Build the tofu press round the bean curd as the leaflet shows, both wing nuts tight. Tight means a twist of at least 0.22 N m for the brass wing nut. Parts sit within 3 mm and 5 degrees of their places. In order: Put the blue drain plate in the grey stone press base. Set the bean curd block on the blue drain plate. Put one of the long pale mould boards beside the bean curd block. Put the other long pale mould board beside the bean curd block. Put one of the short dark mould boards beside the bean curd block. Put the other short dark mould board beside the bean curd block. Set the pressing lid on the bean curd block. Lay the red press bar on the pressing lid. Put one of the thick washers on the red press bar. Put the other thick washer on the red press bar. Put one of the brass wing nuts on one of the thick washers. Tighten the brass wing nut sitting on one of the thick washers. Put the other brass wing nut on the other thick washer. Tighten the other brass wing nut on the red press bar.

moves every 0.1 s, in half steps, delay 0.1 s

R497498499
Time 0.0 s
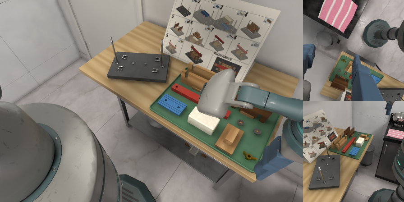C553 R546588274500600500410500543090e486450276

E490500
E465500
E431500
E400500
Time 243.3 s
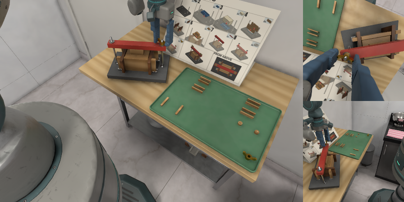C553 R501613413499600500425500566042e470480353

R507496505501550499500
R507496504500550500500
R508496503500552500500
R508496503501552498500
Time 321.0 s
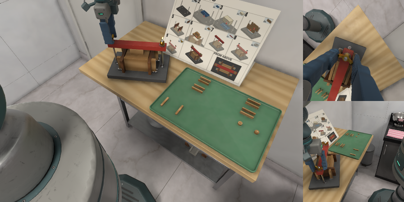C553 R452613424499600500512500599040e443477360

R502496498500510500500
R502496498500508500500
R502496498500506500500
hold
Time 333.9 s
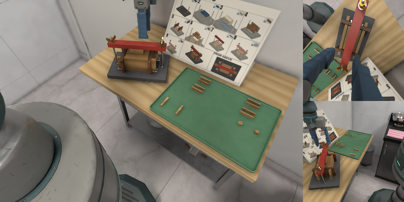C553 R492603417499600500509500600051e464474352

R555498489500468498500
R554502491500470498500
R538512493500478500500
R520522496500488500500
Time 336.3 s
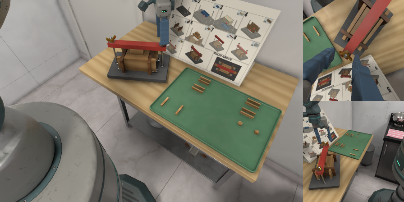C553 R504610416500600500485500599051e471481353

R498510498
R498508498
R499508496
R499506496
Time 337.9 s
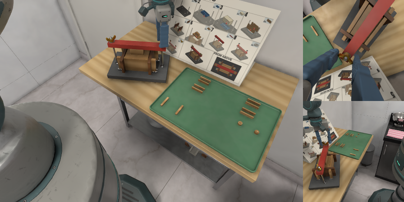C553 R504613415500600500485500599041e472482354

R500498498500508500500
R500498498500512500500
R498498498500500500500
hold
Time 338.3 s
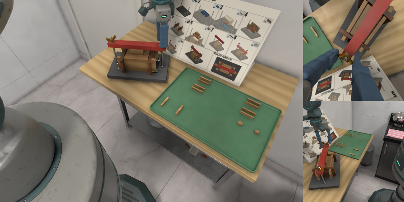C553 R504613415500600500488500599041e472482354

hold
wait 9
R500496498500500500515
R500496498500500500510
hold
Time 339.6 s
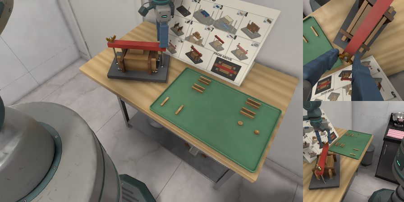C553 R504613415499600500486500599041e472482354

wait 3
R498498498
hold
hold
R498486500
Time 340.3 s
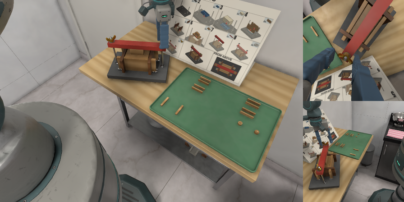C553 R504613415499600500486500599051e472482354

R498472502
R498454500
R497446494500500500506
R493454475
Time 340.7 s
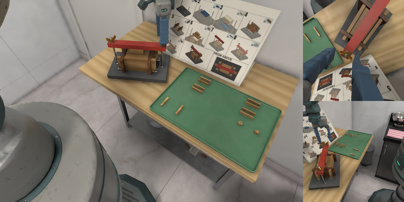C553 R504605415500600500486500599051e470477351

R490466456500500500514
R488478444
R486484440500500500521
R484488439
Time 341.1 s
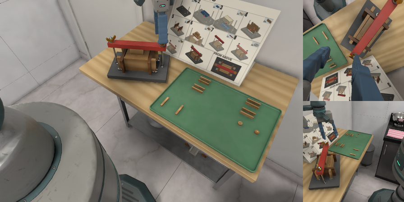C553 R501600404500600500486499599072e468469344

R484488439500500500507
R484490439
R486490440498500500508
R486488440
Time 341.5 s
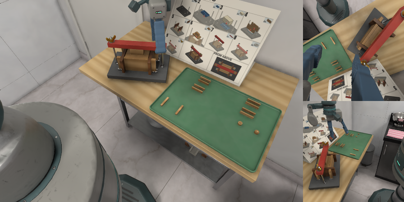C553 R498598392500600501486499599086e466461338

R486486441498500500504
R487488450
R491492464
R495496481
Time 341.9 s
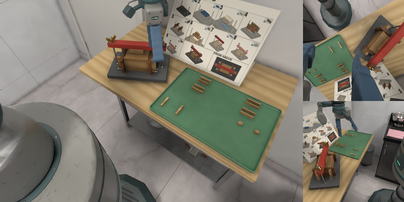C553 R496596381500600500486500599090e465456332

hold
R498498498
hold
hold
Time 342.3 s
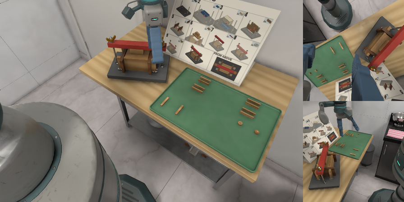C553 R496596381500600500486500599090e465456332

hold
hold
hold
hold
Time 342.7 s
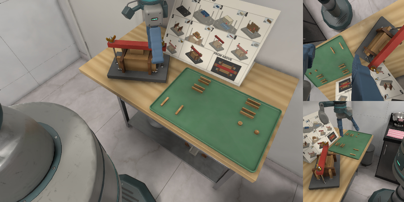C553 R496596381500600500486500599090e465456332

hold
hold
hold
hold
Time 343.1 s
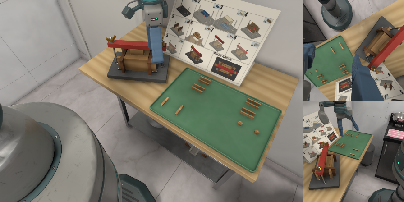C553 R496596381500600500486500599090e465456332

done
